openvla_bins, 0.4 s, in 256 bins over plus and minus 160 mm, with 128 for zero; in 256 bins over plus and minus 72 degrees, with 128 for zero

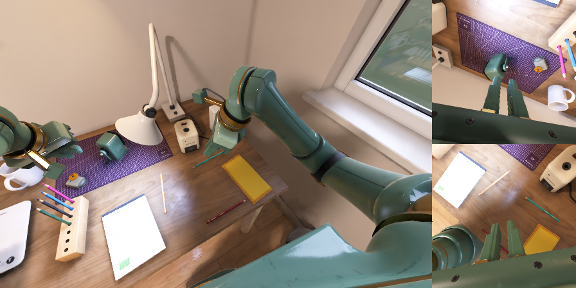R -18 14 473, -41 54 73, 14 -76 64, 12. L -381 21 465, -11 20 97, -82 54 -20, 12. Base. Head -22 50. Camera 626, 0 -64 -77

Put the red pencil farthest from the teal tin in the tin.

128 128 128 128 128 128 29 128 128 128 128 128 128 29 124 100 126 128 128
